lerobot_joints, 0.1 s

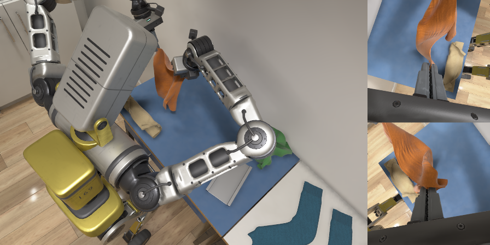R joints 125 28 -97 102 -63 71 14, 415 -2 1119, 20 35 -92, 86 -50 0, 2. L joints 140 48 -125 97 -37 71 -58, 438 162 1113, 4 -48 -87, -100 4 -7, 2. Torso joints 370. Base. Camera -84 -361 1789, 45 28 -85, 67 -73 11
{"right_j1.pos": 125.4, "right_j2.pos": 27.9, "right_j3.pos": -96.6, "right_j4.pos": 101.7, "right_j5.pos": -63.1, "right_j6.pos": 70.8, "right_j7.pos": 14.1, "right_grip.pos": 2, "left_j1.pos": 139.8, "left_j2.pos": 47.9, "left_j3.pos": -125.4, "left_j4.pos": 97.1, "left_j5.pos": -37.3, "left_j6.pos": 71.4, "left_j7.pos": -57.5, "left_grip.pos": 2, "t1.pos": 369.9, "forward.pos": 0.0, "left.pos": 0.0, "turn_left.pos": 0.0}

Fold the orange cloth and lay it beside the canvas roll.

{"right_j1.pos": 122.0, "right_j2.pos": 26.6, "right_j3.pos": -94.4, "right_j4.pos": 98.8, "right_j5.pos": -61.8, "right_j6.pos": 71.6, "right_j7.pos": 4.0, "right_grip.pos": 0, "left_j1.pos": 139.0, "left_j2.pos": 47.3, "left_j3.pos": -125.2, "left_j4.pos": 94.2, "left_j5.pos": -37.2, "left_j6.pos": 75.9, "left_j7.pos": -60.3, "left_grip.pos": 5, "t1.pos": 369.9, "forward.pos": 0.1, "left.pos": 0.0, "turn_left.pos": 0.0}
